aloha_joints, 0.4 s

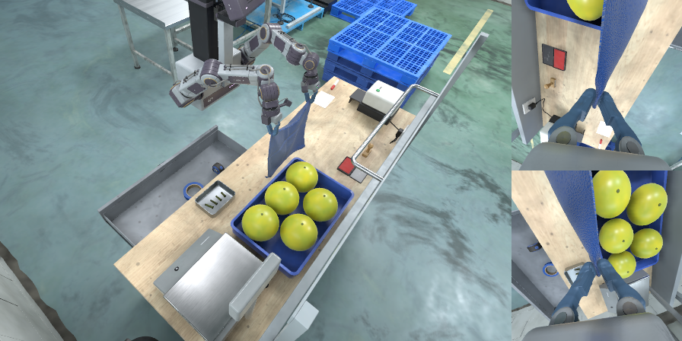R joints 141 -2 35 54 68 -61 -131, 500 -149 1246, 24 0 -97, 97 0 24, 4. L joints 146 -3 25 63 43 -66 -111, 501 137 1245, 23 0 -97, -97 1 -23, 3. Torso joints 550. Base. Camera 927 -895 2069, -34 52 -79, 78 62 7
[2.550, -0.060, 0.442, 1.097, 0.744, -1.154, -1.930, 0.04, 2.456, -0.027, 0.614, 0.940, 1.182, -1.072, -2.281, 0.05, 0.550, 0.000, 0.000, 0.000]

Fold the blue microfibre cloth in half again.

[2.549, -0.070, 0.433, 1.081, 0.740, -1.160, -1.931, 0.00, 2.455, -0.046, 0.589, 0.916, 1.173, -1.093, -2.285, 0.09, 0.550, 0.000, 0.000, 0.000]
